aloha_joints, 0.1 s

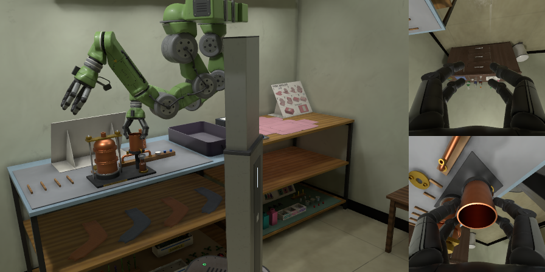R joints -7 -11 53 67 142 138 -49, 478 -86 972, -3 24 -97, -99 -14 0, 57, tips 19 -36 147, 18 37 147, -18 37 147, -18 -37 147. L joints 45 -30 86 91 120 148 29, 373 493 1241, 40 41 -82, -71 71 0, 45, tips 18 31 146, 18 -31 147, -18 -31 147, -18 31 146. Torso joints 833. Base. Camera -481 1487 1454, 33 -91 -26, -94 -34 -4
[0.792, -0.515, 1.497, 1.596, 2.093, 2.584, 0.514, 0.36, 0.018, 0.031, 0.146, 0.018, -0.031, 0.147, -0.018, -0.031, 0.147, -0.018, 0.031, 0.146, -0.121, -0.190, 0.917, 1.173, 2.482, 2.416, -0.855, 0.45, 0.019, -0.036, 0.147, 0.018, 0.037, 0.147, -0.018, 0.037, 0.147, -0.018, -0.037, 0.147, 0.833, 0.000, 0.000, 0.000]

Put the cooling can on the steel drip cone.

[0.793, -0.516, 1.497, 1.596, 2.093, 2.585, 0.513, 0.36, 0.018, 0.032, 0.147, 0.018, -0.031, 0.147, -0.018, -0.031, 0.147, -0.018, 0.031, 0.147, -0.122, -0.192, 0.918, 1.177, 2.481, 2.418, -0.847, 0.49, 0.019, -0.040, 0.147, 0.018, 0.041, 0.147, -0.018, 0.041, 0.147, -0.018, -0.041, 0.147, 0.833, 0.000, 0.000, 0.000]
